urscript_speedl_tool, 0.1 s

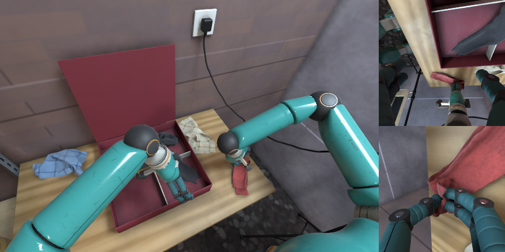R 276 658 410, 48 82 30, -71 57 -42, 0, tips 0 -8 144, 12 8 145, -12 8 146. L 20 531 249, 39 91 10, -27 1 96, 109, tips 0 64 146, 12 -63 147, -12 -63 146. Base. Camera 1447, 6 75 65, 100 -8 0

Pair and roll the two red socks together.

speedl(in_tool([0.002, -0.038, 0.024, 0.45, -0.04, 0.02]), a=5) # right
rq_move(254) # right
set_thumb([0.000, 0.000, 0.000]) # right
set_index([0.000, 0.000, 0.000]) # right
set_middle([0.000, 0.000, 0.000]) # right
speedl(in_tool([0.000, 0.000, 0.000, 0.00, 0.00, 0.00]), a=5) # left
rq_move(32) # left
set_thumb([0.000, 0.000, 0.000]) # left
set_index([0.000, 0.000, 0.000]) # left
set_middle([0.000, 0.000, 0.000]) # left
set_base([0.000, 0.000, 0.00])
